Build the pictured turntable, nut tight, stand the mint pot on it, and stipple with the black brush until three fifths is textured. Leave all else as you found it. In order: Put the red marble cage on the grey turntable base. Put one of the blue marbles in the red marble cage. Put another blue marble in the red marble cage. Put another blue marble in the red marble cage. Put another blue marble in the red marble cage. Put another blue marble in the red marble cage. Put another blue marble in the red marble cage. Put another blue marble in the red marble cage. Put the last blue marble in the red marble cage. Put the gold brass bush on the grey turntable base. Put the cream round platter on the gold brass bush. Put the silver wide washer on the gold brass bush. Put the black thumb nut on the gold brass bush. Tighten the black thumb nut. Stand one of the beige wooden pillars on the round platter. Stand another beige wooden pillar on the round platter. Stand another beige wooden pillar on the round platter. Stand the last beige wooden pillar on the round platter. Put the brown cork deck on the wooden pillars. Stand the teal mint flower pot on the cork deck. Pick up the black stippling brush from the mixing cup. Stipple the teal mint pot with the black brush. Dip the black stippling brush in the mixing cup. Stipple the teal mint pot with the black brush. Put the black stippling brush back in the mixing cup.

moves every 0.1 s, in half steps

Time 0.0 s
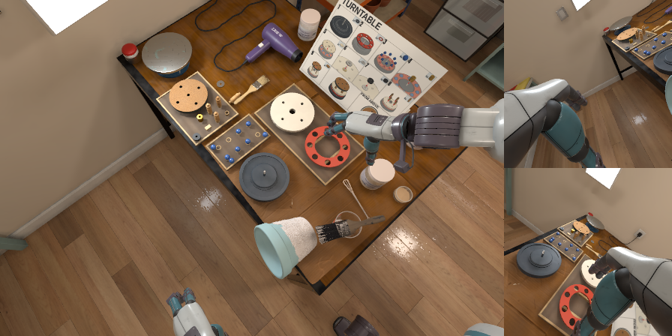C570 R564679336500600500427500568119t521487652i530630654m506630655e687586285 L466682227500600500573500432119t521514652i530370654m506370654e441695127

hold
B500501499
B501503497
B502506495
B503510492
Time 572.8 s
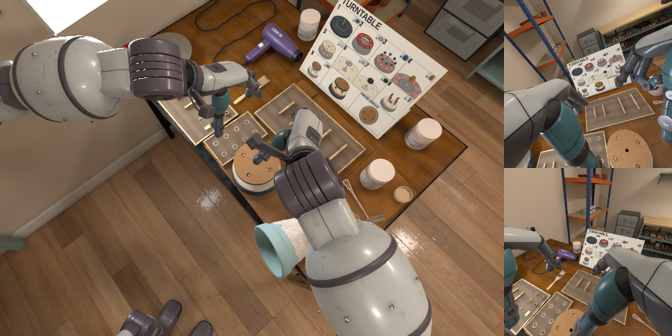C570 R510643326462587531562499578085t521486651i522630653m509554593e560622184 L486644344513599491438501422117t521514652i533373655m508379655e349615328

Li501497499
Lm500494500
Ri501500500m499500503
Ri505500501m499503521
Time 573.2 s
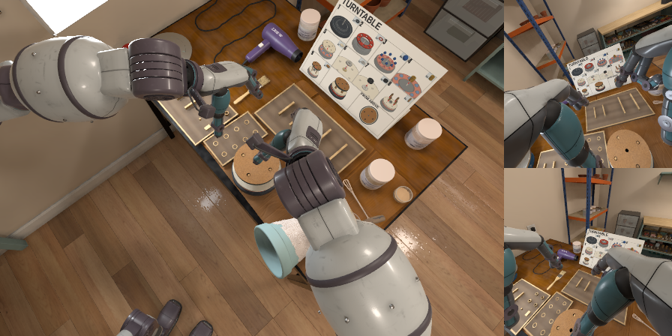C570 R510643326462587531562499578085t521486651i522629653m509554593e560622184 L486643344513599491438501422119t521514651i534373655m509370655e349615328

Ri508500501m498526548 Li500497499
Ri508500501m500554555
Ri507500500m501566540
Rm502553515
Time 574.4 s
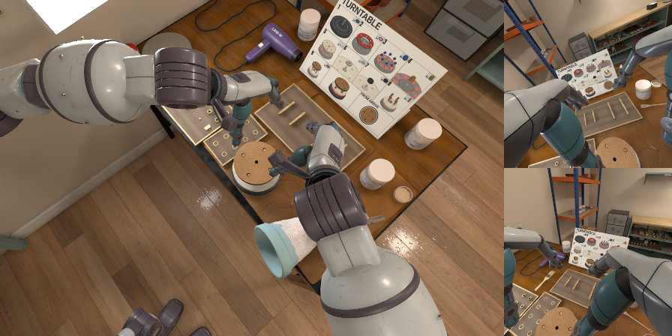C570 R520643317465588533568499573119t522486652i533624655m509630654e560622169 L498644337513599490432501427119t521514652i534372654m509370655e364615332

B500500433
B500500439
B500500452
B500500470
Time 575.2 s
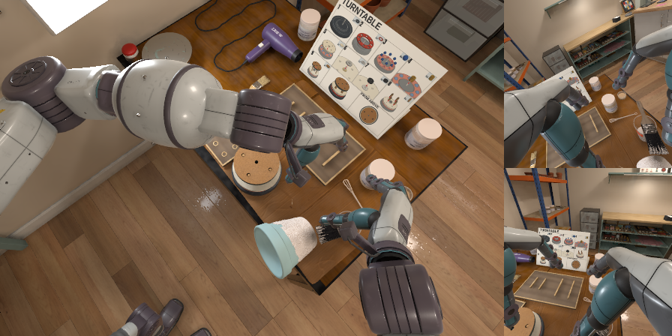C570 R548643287473587540582499558119t522486652i533624655m509630654e556623137 L530644311510599488418501443119t521514652i534372654m509370655e395615335

hold
hold
hold
hold
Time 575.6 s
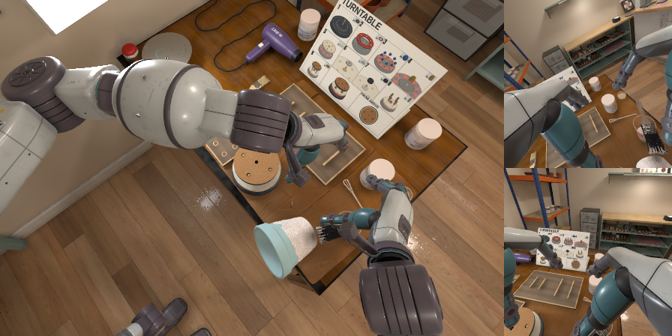C570 R548643287473587540582499557119t522486652i533624655m509630654e556622137 L531643311510599488418501443119t521514652i534372654m509370655e395615335

hold
hold
hold
hold
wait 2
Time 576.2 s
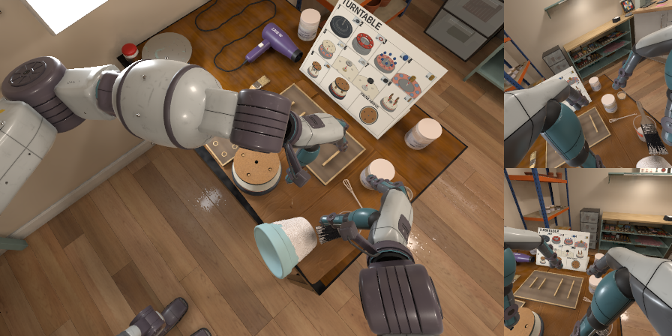C570 R548643287473587540582499557119t522486652i533624655m509630654e556622137 L531644311510599488418501443119t521514652i534372654m509370655e395615335

hold
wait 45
R498504496500498496500t500501500 L496504498502502500500t500498501i500501500m500502500
R496508492500496492500t500502500i501503499m500498500 L492506494506506498500
R494512484498494488500t500503501i501502500 L486512490510510496500
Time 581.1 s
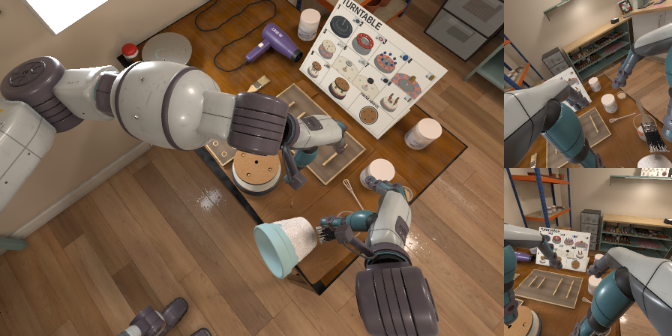C570 R548644286475588540581496559119t522488652i533624655m509629654e556623136 L530644311511599490417503445118t521512652i533377656m509372654e394615335

R492516480498492484500t500503501m500498500 L482516484514512496500t500497501i500498499m500501500
R487522474496490480500i500501499m500497500 L476524483518516494500m500502500
R483526472495488476500t500504501i500501500 L471526479522518493500t500496501
R483528466495486474500i500497500m500495501 L465530479524520493500t500498500i501497498m500501500
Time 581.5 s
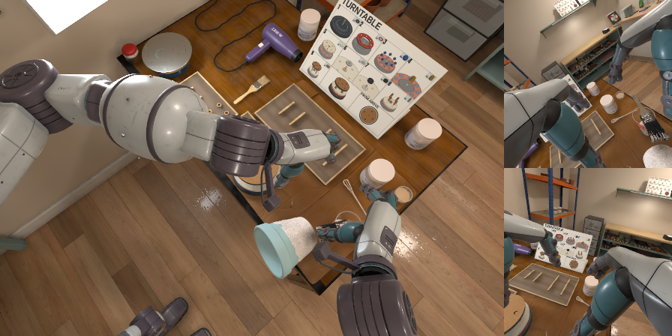C570 R546648281484592536576488564115t522490653i534626655m509626654e556623132 L526648308514599500412512454113t521510653i533379656m509373654e388617336

R481532464495484472500t500508502i500497501 L465532475524522491500t500492502m500503501
R481534462495484472500t500501500i500499500m500498500 L463534475524522491500t500499500i501494498m500501500
R481534464495486470500t500503500i500499500m500497500 L463532475524522491500t500497500i500497498m500505500e452510503
R481534464495486472500i500497499m500496499e495500468 L463532477524522493500i500497498
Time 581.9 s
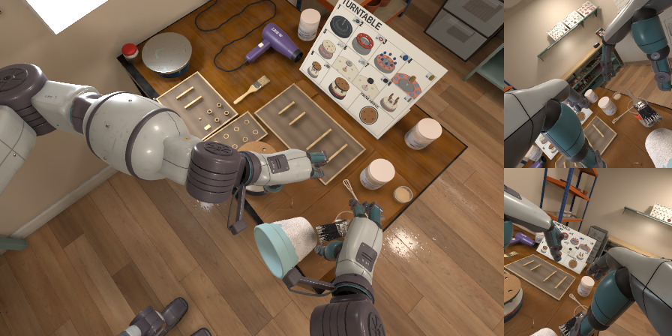C570 R543655273502595532564474573107t522495654i534623655m509622655e554624125 L518655303522596517407526473106t522505654i533381657m509377655e378621337

R483536464493484472500t500502499i500495499m500495500 L463532477524522493500t500498499i500499498m500505500
R483534464493484472500t499503499m500495500 L463530477524522491500t500497500i500501498m500505500
R481536464493484470500t499503499i500496500m500495500 L463534477524522491500t500496500i500503498m500505500
R481534464495486470500t500505500i500494500m500495500 L465534479524522491500t500495500i500501499m500505500
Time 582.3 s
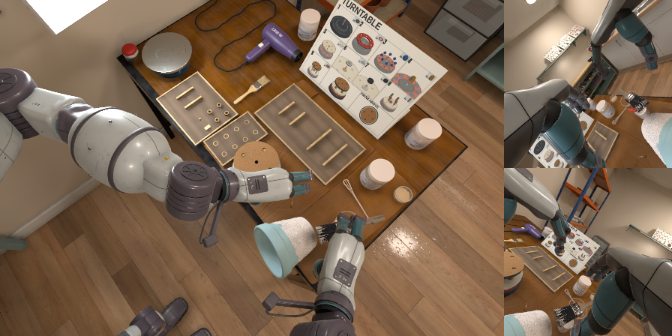C570 R540662266518594529549466580097t521499653i533617654m509616654e553625119 L511661299531591529406534493098t522501654i533383655m509383655e368624336

R483536464495486472500t500506500i500494500m500495500 L467534477524522493500i500502500m500505500
R485536462495486472500t500507500i500494500m500495500 L465534479526522493500t500497500i500504500m500505500
R483536460495484472500t500506500i500494500m500495500 L461536477526522491500t500496500i500504500m500505500
R483534462495484472500t500506500i500494500m500495500e489500466 L461536477524522491500i501503500m500504500e446510491
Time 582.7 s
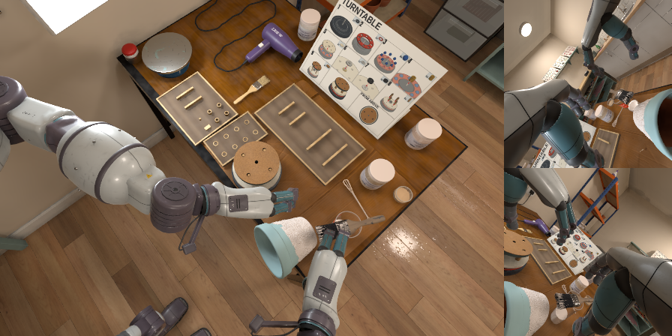C570 R537669258533590529533460586083t521506653i533609654m509610654e551627111 L504668295541583539409539514088t522496653i533387655m509389655e359627335

R481532464493486472500t500507501 L463532477524522491500t500496500i501503500m500504500
R483532464495486470500t500501500m500499500 L465532479524522491500t500496500i500504500m500504500
R483536464493484470500t500503500i500496500m500497500 L466540481524522493500m500504500
R483536464495484472500t500503500i500495500m500495500 L465538479524522491500t500496500i500504500m500504500
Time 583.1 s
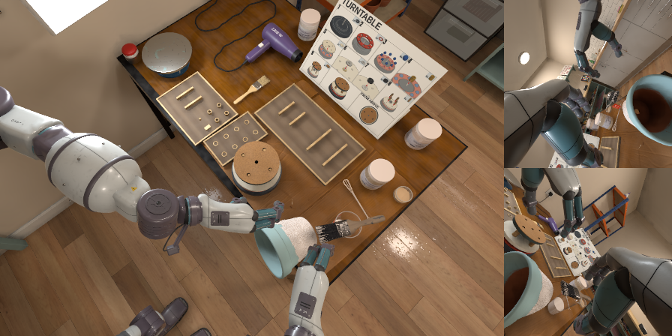C570 R534675252546584530517458589077t521510653i533606654m509607654e548628105 L498674291550574544414540532081t522493653i534390655m509393655e349630333

R479534466495486472500t500504500i500494500 L464536481526522491500t500496500i500504500m500504500
R475538469495486472500t500504500m500495500 L464538481524522491500m500504500
R471538473495486470500t500504500i500496500m500495500 L466536483526522491500t500496500i500504500m500504500
R471538475495486470500t500504500e490512486 L470538481524522491500i500504500m500503500
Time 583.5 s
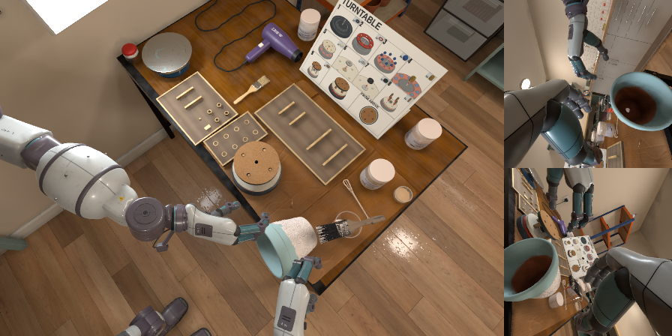C570 R530681246559574533500460591066t521514653i533600654m509601655e545630099 L492680288562562548423537551072t522489653i534394655m509397655e339633329

R469540477493484472500t500504500i500497500m500496500 L474540483524522493500t500496500i500504500m500504500
R467538479493484472500t500502500i500499500m500499500 L480540486524522493500t500496500i500504500
R465540479495486472500t501511499i500494500m500494499 L486544488526522491500i500505500m500504500
R464538483495486470500t500501500i500498500m500498500 L490546488526524491500t500496500e478526483
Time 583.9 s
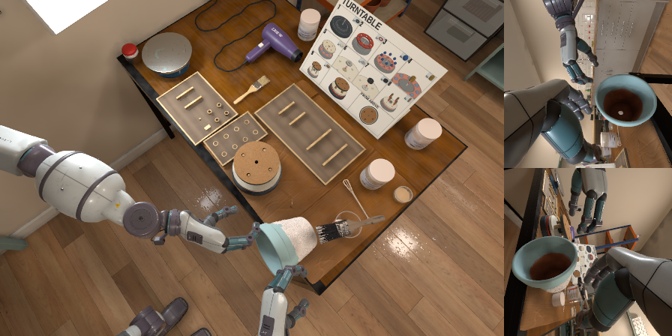C570 R523689241570561537481466592054t522522653i533595654m509596654e543634097 L487689284574548547435530570062t522484653i534400655m509402655e332637326

R462538483495486470500t500504500i500498500m500497500 L492548490524524491500t500496500i500505500m500503500
R462538485495484470500t499498500 L496550492524522491500
R464538485495484472500t500501500i500499500 L500550494524520491500t500495499i500504499m500504499
R470534487495488476500t500502500m500499500 L502544494522518493500t501484498i499508499m500509498
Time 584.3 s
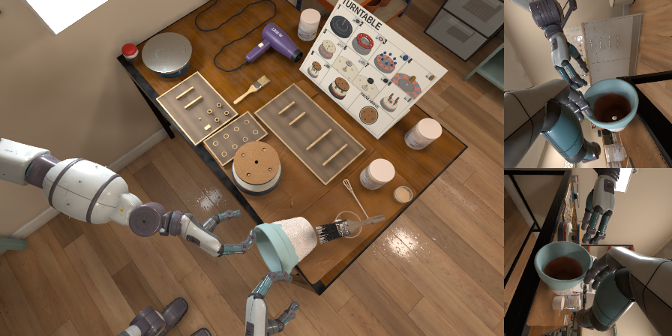C570 R516696238577547544465474590052t521522653i533595654m509594654e540639097 L487698282583536542449520583053t522479653i533405654m509405654e328645320

R474528491496490480500t501508499i500496500m500496499 L504534494518516494500t500499500i500502500m500501500e485550464
R478522493498490482500t500501500i501500500m500499500 L504530494516514496500t500497500i500502500m500502500e483552458
R480524496498490482500t500505500i500497500m500497500 L502532498514512496500t499505501i501498500m500497501e493534476
R482524498498492484500t499497500i500501500m500501500e498514512 L502530498512510496500
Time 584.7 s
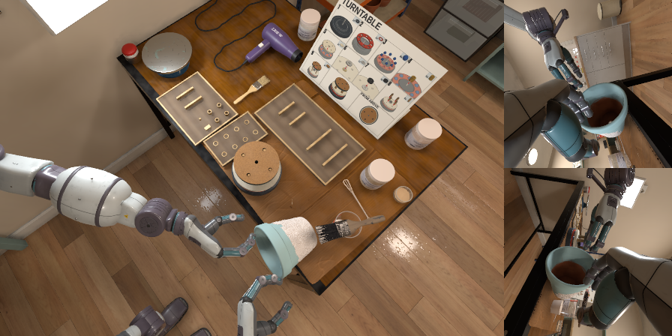C570 R512700237579539547457480588047t522526653i534593654m509592654e539642097 L488703281587530538456513589046t522475653i533408654m509408654e325655313

R482526502496492484500t500498500m500501500 L502524498512510496500
R486524508498492484500i500500501m500501500 L504520500512510496500i500501500m500501500e529468531
R486534512496490482500i500499500 L502524496512510498500
R490534518496490480500 L502524496512512498500t500499500
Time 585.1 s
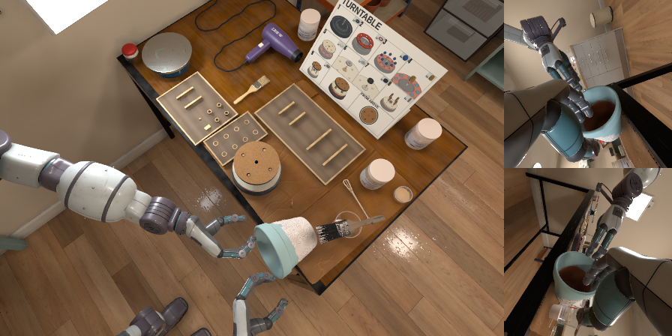C570 R509706239580529552449489585048t522524653i533592655m509593654e538646100 L488709280591524534464506593048t521477653i534408654m509408654e330650319

R490530518496490482500 L500518496510510498500t500499500
R494526514498492484500 L500512500506506498500
R494518510498494488500
R496512506498496494500
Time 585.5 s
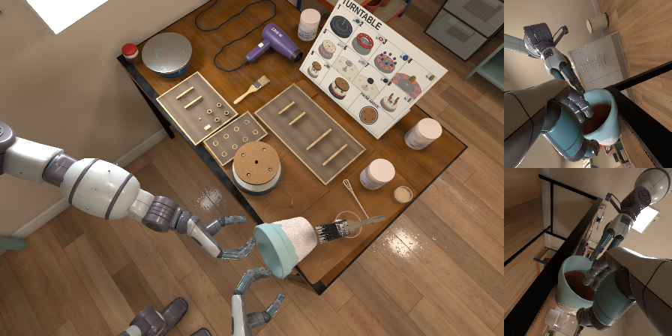C570 R507710242580522555444497583048t522524653i533592654m509593654e538650104 L489711280593521531467503594047t522476653i534408654m509408654e334646322

R498506502
L500500500
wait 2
Li500499500
R504500502t500501500 L504502502i500501500
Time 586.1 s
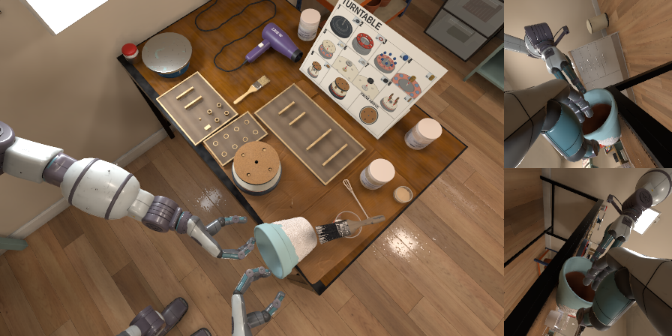C570 R507711242580522556443497582048t522524653i533592654m509593654e538650104 L489711280592522531467503594047t522476653i534408654m509408654e334646322

R506500506t500506500i500497500m500498500 L510502502t500498500m500501500
R510502508t500502500i500499500 L516504506t500497499i499500500
R514502510t500507499i500497499m500497499 L518506508t500490498i499503500m500504499
R518504512t500499500i500499500m500500501e506494510 L524508509t500498500i500502500m500502500
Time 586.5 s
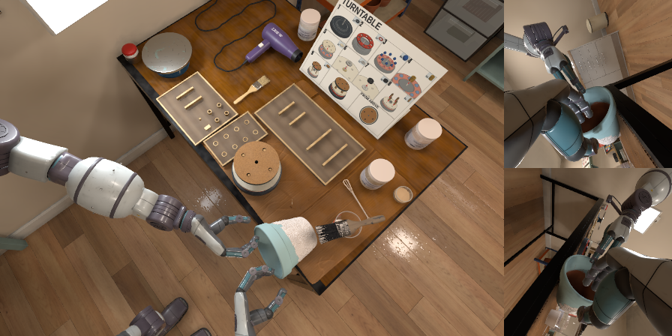C570 R510711244580522556444497583041t522529653i533589654m509590654e538650105 L492712281592522531467503594039t522470652i533410654m509410654e337647322

R520504516t500501500i500498500m500497500 L528506509t500498500i500501500
R520506518t500504500i500498500 L528506509t501489498i500506499m500506499
R522506515t500499500i500500501m500499500 L526506509t500500501i500502500m500502500
R520506514t500501500i500498500m500497500 L522504507t500501501i500503501m501503501
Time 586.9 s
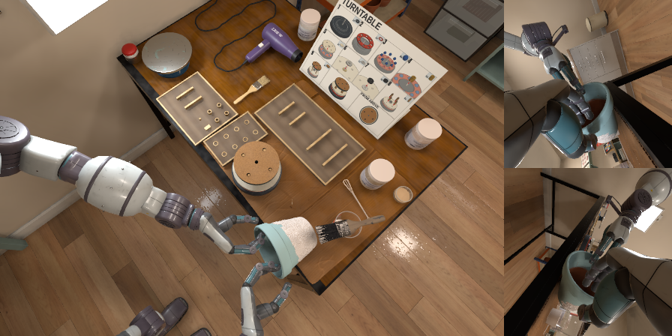C570 R514712247580522556444497582038t522530653i533588655m509588654e539649107 L497713283593521531467503594031t522466652i533414654m509414654e342648323

R518504512t500506499i500497499m500496499 L516502508t500500501i500500501m500501500
R514504512t500499501i500498500m500499500 L510504506t500502500i500499500m500500501
R512502512t500500501m501500500 L508502504t500499500i500503500m500502500
R508502508t500506499i500496500m500496499 Lt499497500i500505500m500504500
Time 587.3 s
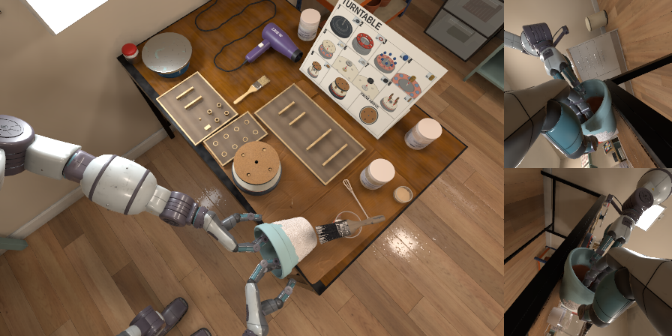C570 R517713249580522556444497582036t522530653i533586655m509586654e539649108 L500713284592521531467503594032t522468653i533415655m509415655e345648324

R506502504t500501500i500499500m500500501 Li500504500m500505500
R504500502t500504499i500498500m500499500 Lt500499500i500501500m500501500
Rt499496501i500501500m500501501 Lt501492498i500504499m500504499
Ri500501500 Lt500501500i500501500m500501500
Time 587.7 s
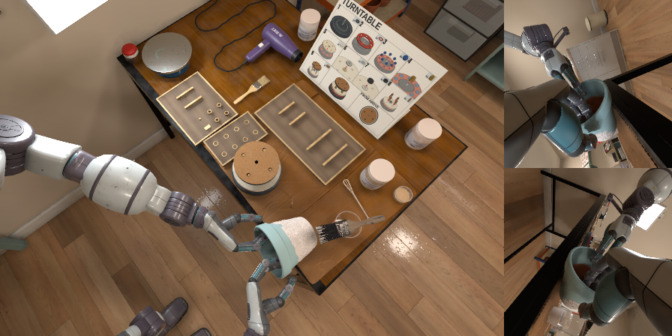C570 R518713250580522556444497582031t522533653i533584654m509585654e540649108 L500713284592522531467503594022t522462652i533419654m509420654e345648324

Rt500499500i500499500m500499500 Lt500498500i500502500m500502500
Rt500504500i500496500m500495500 Lt501490497i500505498m500506498
Lt500500501i500502500m500502500
Ri500499500m500499500 Lt500499501i500503501m500504501
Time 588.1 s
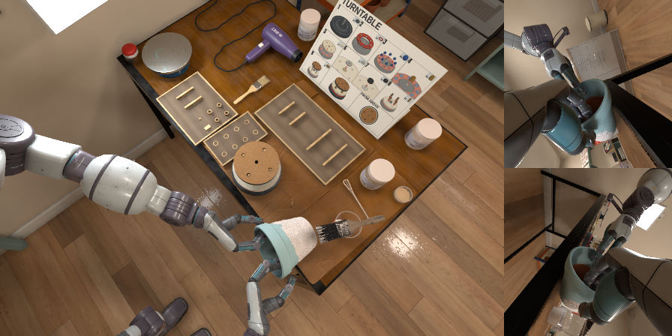C570 R518713249580522556444497582025t522535653i533581654m509581654e540649108 L500713284592522531467503594015t522458652i533422654m509423653e345648324

Rt501513497i499495499m500495498 Lt499503502
Rt500499500i500501500m500499500 Lt500501500i500501500m500499500
Rt501507498i500496499m500495499 Lt501487496i499507498m500506497
Rt499494501i501501500m500502501 Lt500499500i500502500m500501500
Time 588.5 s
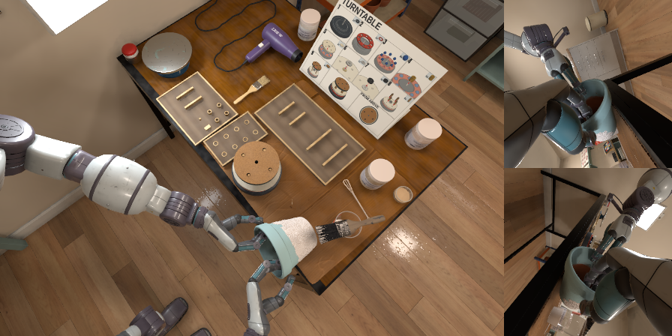C570 R518713249580522556444497582018t522541652i533579654m509578654e540649108 L500713284592522531467503594009t522455652i533426654m509426653e345648324

Ri500500501 Lm500500501
hold
Rt500498501 Lt500494499i500504499m500503499
Lt500501501i501500500m500500499
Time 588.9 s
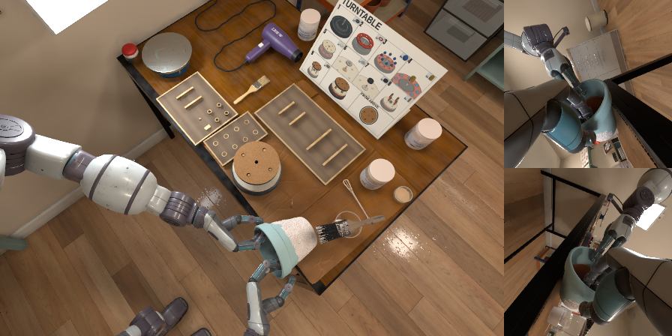C570 R518713249580522556444497582024t521536653i533580655m509580654e540649108 L500713284592522531467503594009t522456653i533427654m509426654e345648324

Ri500497499m500499500 Lt500500501i500502500m500502500
Rt500504500i500495499m500496500 Lt500497499i500502499m500502499
Rt500505500i500496500 Lt502482494i498509497m499509497
Rt500501500i500501500m500501500 Lt503470488i498515495m499514494
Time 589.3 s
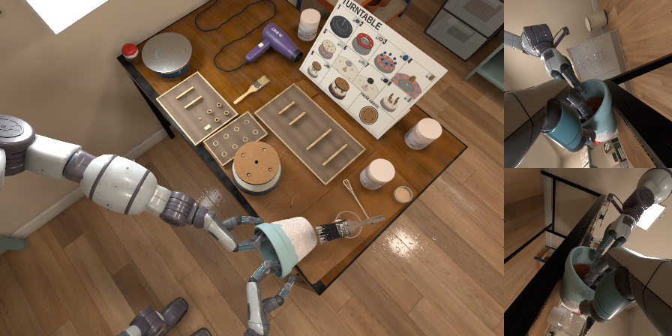C570 R518713249580522556444497582016t521540653i533576655m509577654e540649108 L500713284592522531467503594006t522454652i533428654m509427654e345648324

Rt501509498i500497499m500497499 Lt504469487i497516494m499516493
Rt500501500i500499500m500499500 Lt504470487
Rt500506498i500497499m500497499 Lt504469487i497516494
Rt501513496i499493498m499494498
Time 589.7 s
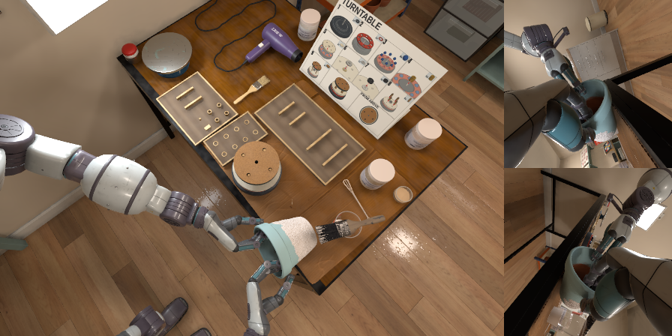C570 R518713249580522556444497582011t522544652i533574654m509576654e540649108 L500713284593522531467503594004t522454652i533429654m510428654e345648324

Rt499498501i500500501m500500501
Rt500495502i500503501m500502501
Rt501507498i500497499m500497499
Rt503524491i498488496m499488495
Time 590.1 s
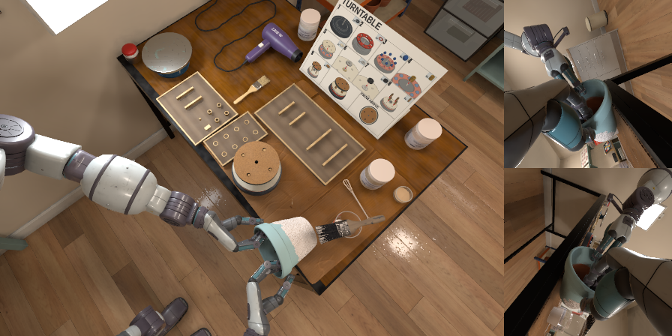C570 R518713249580522556444497582009t522545652i533574654m509575654e540649108 L500713284593522531467503594004t522454652i533429654m510428654e345648324

Rt504533486i498483494m499483493
Rt503529487
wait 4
R498498500500500502500 L498498502498500502500
R498494502498500504500 L498494502498500504500
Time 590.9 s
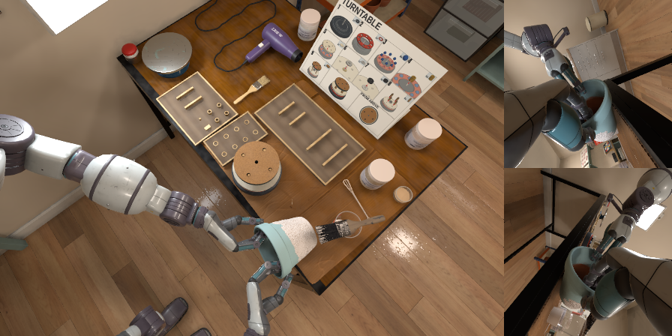C570 R518713249580522556443497582005t522547652i534572654m509573654e540649108 L499713284592522531467503594004t522454652i533429654m510428654e345648324

R496488504496500506500 L496488502496500508500
R496482504494500510500e512482506 L494482502494500510500
R492478504494500514500 L492476504494500512500
R492476506492500516500 L492474504492500514500
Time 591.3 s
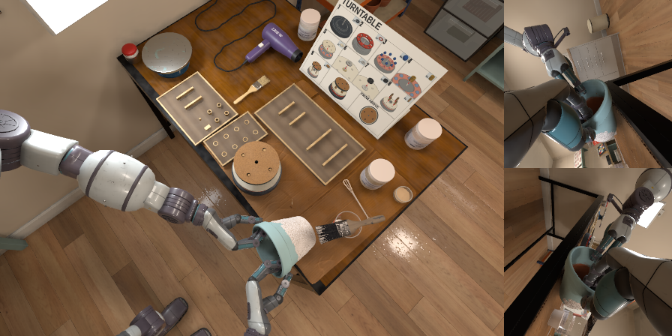C570 R517711250578529555443496582005t522547652i534572654m509573654e542646108 L499711285591529530467504594004t522454653i533429654m510428654e344644326

R490474506490500516500 L492472504490500516500
R494472506490500516500 L492472504490498518500
R492472506490498518500 L494472506490498518500
R494474508490498518500 L494474506490498518500
